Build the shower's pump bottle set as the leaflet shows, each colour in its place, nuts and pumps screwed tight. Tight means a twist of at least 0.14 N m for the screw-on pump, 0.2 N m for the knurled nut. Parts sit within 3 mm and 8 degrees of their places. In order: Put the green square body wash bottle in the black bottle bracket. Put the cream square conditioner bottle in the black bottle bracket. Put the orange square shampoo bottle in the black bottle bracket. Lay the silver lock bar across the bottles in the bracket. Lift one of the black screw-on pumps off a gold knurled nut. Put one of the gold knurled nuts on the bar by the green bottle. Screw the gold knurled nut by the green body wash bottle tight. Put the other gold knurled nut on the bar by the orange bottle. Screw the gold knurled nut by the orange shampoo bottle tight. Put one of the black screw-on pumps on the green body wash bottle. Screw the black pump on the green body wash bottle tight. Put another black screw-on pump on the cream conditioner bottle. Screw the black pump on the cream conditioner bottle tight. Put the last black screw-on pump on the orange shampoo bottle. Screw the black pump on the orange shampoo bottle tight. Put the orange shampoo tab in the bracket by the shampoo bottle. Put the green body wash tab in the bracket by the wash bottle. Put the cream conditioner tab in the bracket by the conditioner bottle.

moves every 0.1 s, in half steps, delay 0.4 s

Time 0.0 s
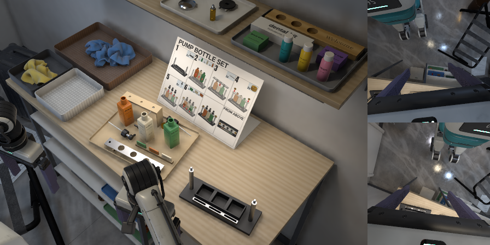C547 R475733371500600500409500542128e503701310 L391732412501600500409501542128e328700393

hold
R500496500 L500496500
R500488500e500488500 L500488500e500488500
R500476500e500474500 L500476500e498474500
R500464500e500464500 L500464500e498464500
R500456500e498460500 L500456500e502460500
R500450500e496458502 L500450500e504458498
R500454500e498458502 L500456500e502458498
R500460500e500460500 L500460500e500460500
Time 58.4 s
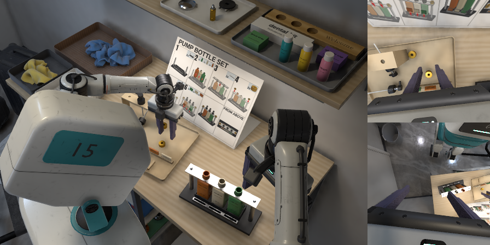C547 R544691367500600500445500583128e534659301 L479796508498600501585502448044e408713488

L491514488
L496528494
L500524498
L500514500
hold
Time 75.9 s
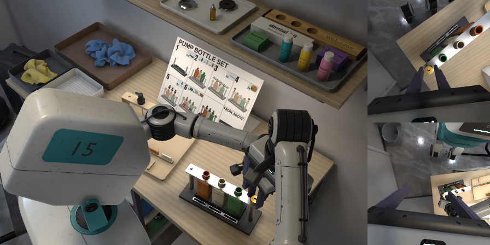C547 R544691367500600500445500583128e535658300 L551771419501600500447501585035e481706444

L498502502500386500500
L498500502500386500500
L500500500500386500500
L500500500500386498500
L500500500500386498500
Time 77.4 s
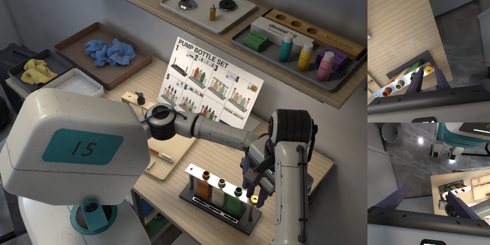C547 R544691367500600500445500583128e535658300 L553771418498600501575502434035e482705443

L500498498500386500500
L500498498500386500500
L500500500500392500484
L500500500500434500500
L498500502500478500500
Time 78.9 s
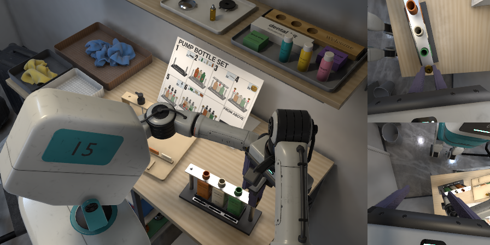C547 R544691367500600500445500583128e535658300 L552771419499600499562502579026e481704443

L500502500500604500500
L500502500500608500500
L500502500500608500500
L500502500500606500500
L498502500500606500500
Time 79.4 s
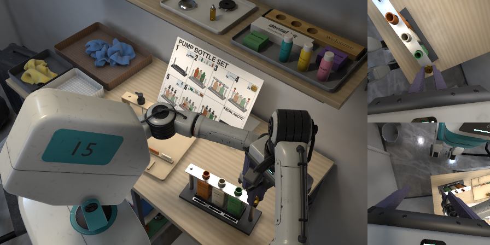C547 R544691367500600500445500583128e535658300 L553771419498600499594502534026e482704443

L498502500500608500500
L500502500500608500500
L500502500500606502500
L500502500500606502500
L500502500498608500500
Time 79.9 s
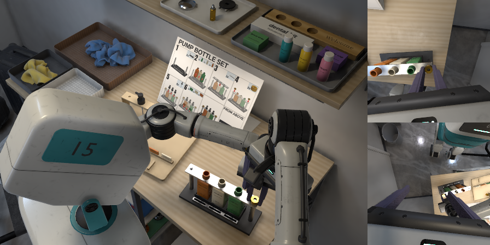C547 R544691367500600500445500583128e535658300 L553771418499600501577502437026e481705444

L498502500498608500500
L498502500500608500500
L500500500500606502500
L500500500500606502500
L500500500500608500500
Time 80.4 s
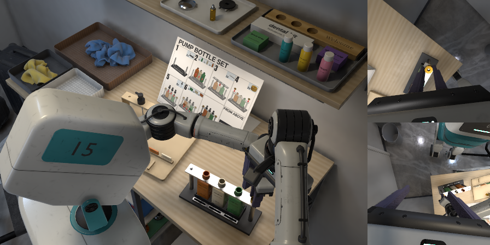C547 R544691367500600500445500583128e535658300 L552771418499600502495502400026e481705444

L500502502498608500500
L500500500498606500500
L500500500500606502500
L498500500500608502500
L498500500500608500500
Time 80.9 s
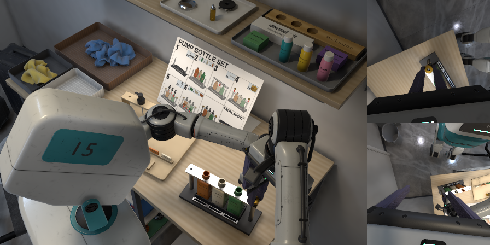C547 R544691367500600500445500583128e535658300 L552771418501600501412501453025e481706444

L498502500500608500500
L498502500500608500500
L498502500500606502500
L498502500500606502500
L498502500500608500500
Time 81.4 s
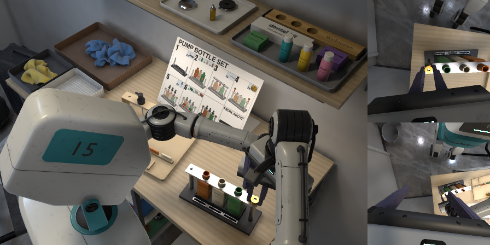C547 R544691367500600500445500583128e535658300 L551771418501600500421501561025e481706444

L498502500500600500515
L498502500500560502510
L498502500500520502500
L500500500
hold
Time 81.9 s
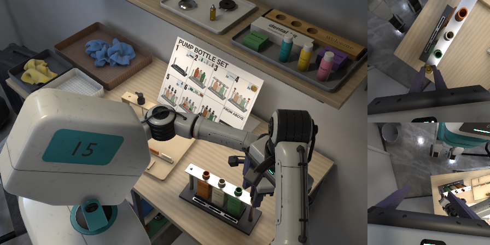C547 R544691367500600500445500583128e535658300 L552771419501600499509501600025e481706444

hold
hold
hold
L500500500500454500500
L500500500500408500500
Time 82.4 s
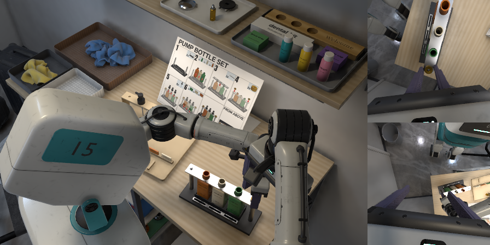C547 R544691367500600500445500583128e535658300 L552771419500600499518501598035e482707444

L502500500500394500500
L502500500500392500500
L500500500500392500500
L500500502500394500500
L500500502500394500500
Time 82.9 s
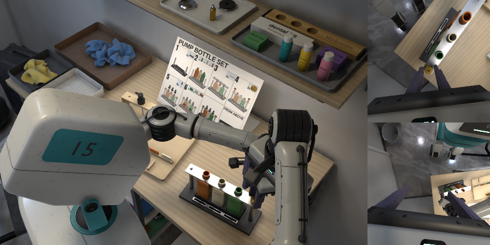C547 R544691367500600500445500583128e535658300 L551771419500600499463501593035e482706443

L500500500500392500500
L500500500500392500500
L500500500500392500500
L500500500500392500500
L500500500500394500500
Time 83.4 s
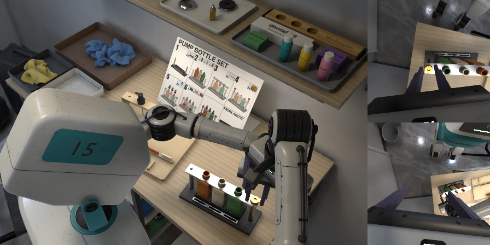C547 R544691367500600500445500583128e535658300 L551771418501600500403501526035e481706444

L500500500500394500500
L500500498500392500500
L500500498500392500500
L498502500500394500500
L498500500500394500500
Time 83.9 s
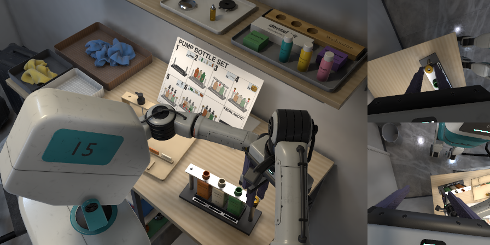C547 R544691367500600500445500583128e535658300 L552771418501600501429501430035e481706444

L500498500500392500500
L500500498500392500500
L500500498500392500500
L500500500500394500500
L500500500500394500500
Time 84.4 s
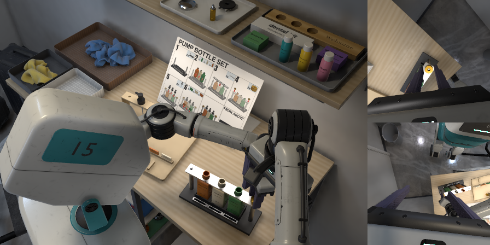C547 R544691367500600500445500583128e535658300 L552771418499600501534501406035e481705444

L502500500500392500500
L502498500500392500500
L500498500500392500500
L500500500500392500500
L500500500500394500500
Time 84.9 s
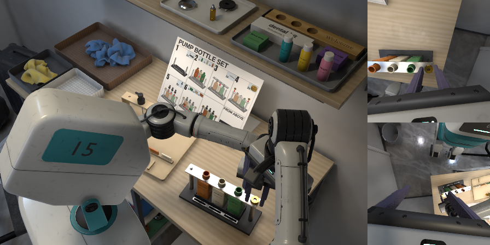C547 R544691367500600500445500583128e535658300 L553771418499600500596501471035e481705444

L500500500500402500484
L500500500500438500500
hold
hold
hold
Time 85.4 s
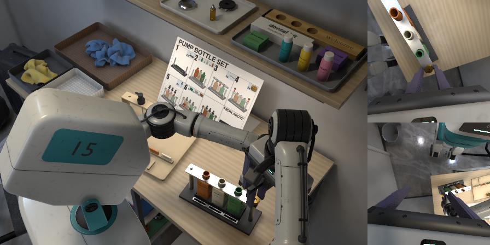C547 R544691367500600500445500583128e535658300 L552771419500600499568501574035e481704444

hold
L498500500498508500500
L500500502500546500492
L500500502500586502500
L500500502500602502500
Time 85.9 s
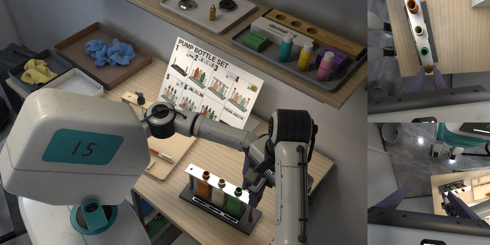C547 R544691367500600500445500583128e535658300 L552771419500600499561500580026e481704444

L500500502500606500500
L500500502500608500500
L500500502500608500500
L502500502500606500500
L502500502500606500500
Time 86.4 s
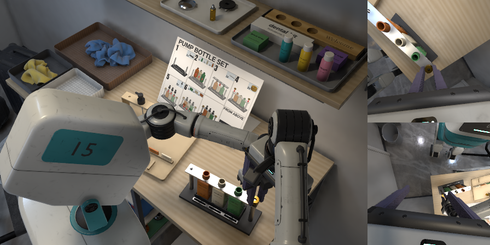C547 R544691367500600500445500583128e535658300 L553771419499600499599501516026e481704444

L502500500500608498500
L502502500500608498500
L502502500500606498500
L504502500500606498500
L504502500500608500500
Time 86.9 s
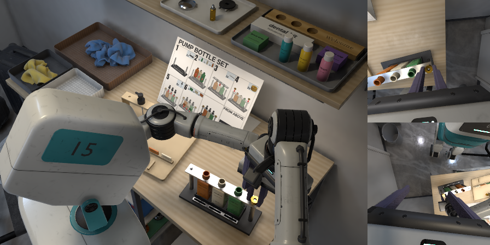C547 R544691367500600500445500583128e535658300 L552771418499600500564501423026e481705444

L504502500500608500500
L504502500500608498500
L502502500500608498500
L502502500500606500500
L502502498500606500500
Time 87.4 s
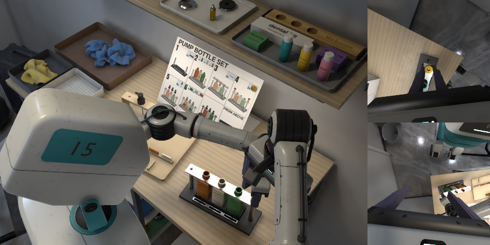C547 R544691367500600500445501583128e535658300 L552771418499600502467501406026e481706443

L502502498500608500500
L500502498500608500500
L500502498500608500500
L500502498500608500500
L500502498500606500500
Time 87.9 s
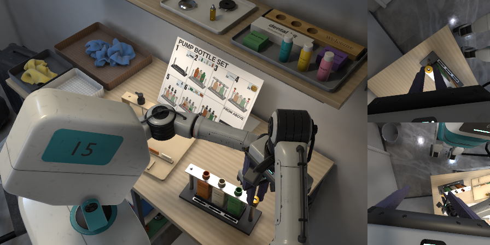C547 R544691367500600500445500583128e535658300 L551771418501600501402501481026e481706444

L500502498500606500500
L500502498500608500500
L498502498500608500500
L498502498500608500500
L498502498500600502514
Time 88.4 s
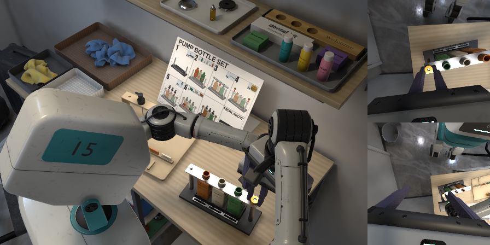C547 R544691367500600500445500583128e535658300 L552771419502600500433501574026e481706444

L498502500500560502509
L498502500500520500500
hold
hold
hold
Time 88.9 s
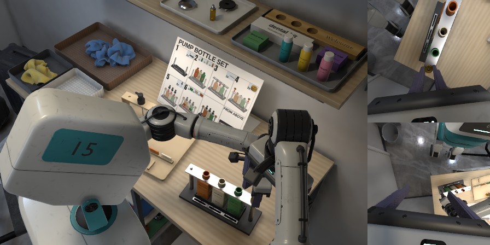C547 R544691367500600500445500583128e535658300 L552771419500600499515501599026e481707444

hold
hold
L500498500500454500500
L500498500500408500500
L500500500500394500500
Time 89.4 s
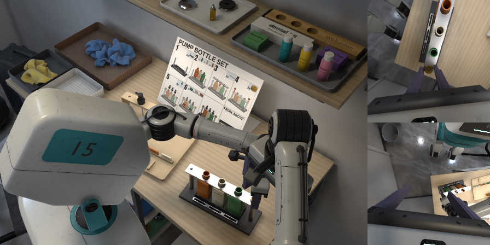C547 R544691367500600500445500583128e535658300 L552771419501600499516501599035e481707444

L500500500500392500500
L502500500500392500500
L502500502500392500500
L500500500500392500500
L498500500500392500500
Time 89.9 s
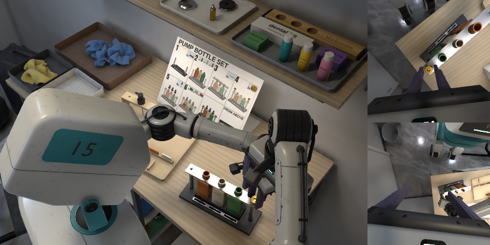C547 R544691367500600500445500583128e535658300 L551771419501600499453501588035e481706444

L498500500500392500500
L500500502500392500500
L500500502500392500500
L500500500500394500500
L500500500500394498500
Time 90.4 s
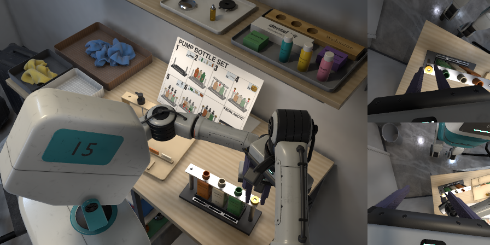C547 R544691367500600500445500583128e535658300 L551771418501600501400501493035e482706444

L500500498500392498500
L500500500500392500500
L500500500500392500500
L500500500500392500500
L500500500500392500500
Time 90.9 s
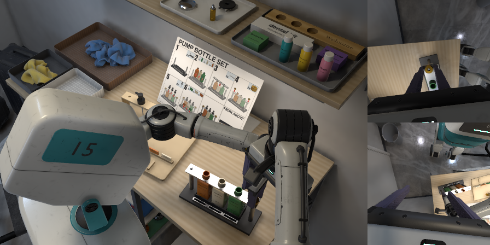C547 R544691367500600500445500583128e535658300 L552771418500600502456502410035e481706444

L500500500500392500500
L500500500500400500485
L500500500500440500500
L500500500500480500500
hold
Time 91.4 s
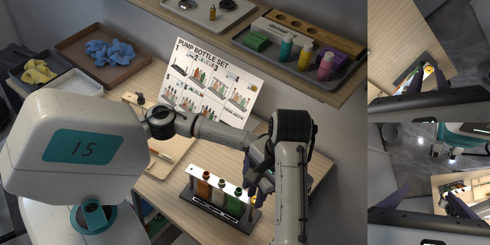C547 R544691367500600500445500583128e535658300 L553771418499600501556501417035e481705444

hold
hold
L498500500500508500493
L498500500500546500504
L500500500500588500500
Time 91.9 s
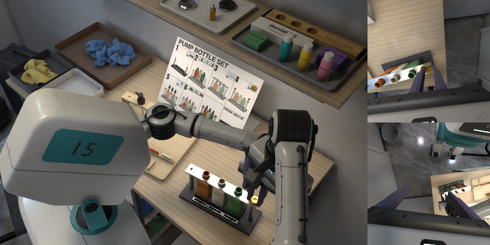C547 R544691367500600500445500583128e535658300 L553771418499600500576501435025e481705444

L500502500500606500500
L500502500500608500500
L500502500500608500500
L500502500500608500500
L500502500500608500500
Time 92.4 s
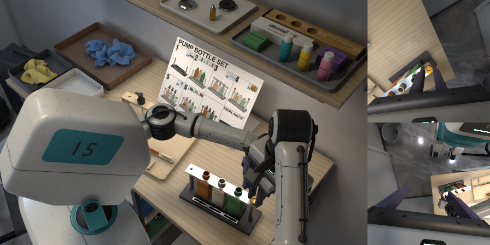C547 R544691367500600500445500583128e535658300 L553771418499600501530501405025e481705444

L500502500500608500500
L500502500500608500500
L500500502500608500500
L500500502500608500500
L500502502500608500500
